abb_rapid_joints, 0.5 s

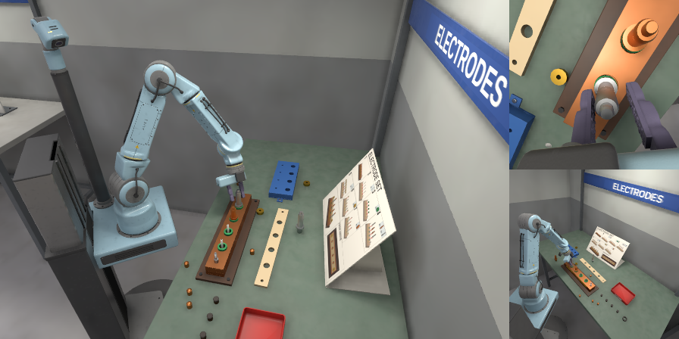R joints -16 22 -28 129 -38 33 92, 440 -130 964, 3 -42 -91, -100 -8 0, 32. Torso joints 514. Base. Camera 129 -1042 1734, 31 77 -56, 92 -38 -1
MoveAbsJ [-16.0,21.9,-28.5,128.5,-37.9,33.1,92.2], vmax, fine, tool0;
g_MoveTo 32.4;
Set_torso [513.9];
Set_base [0.0,0.0,0.0];

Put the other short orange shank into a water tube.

MoveAbsJ [-13.2,14.3,-16.9,121.9,-27.2,45.2,62.6], vmax, fine, tool0;
Set_base [-0.1,0.0,0.0];
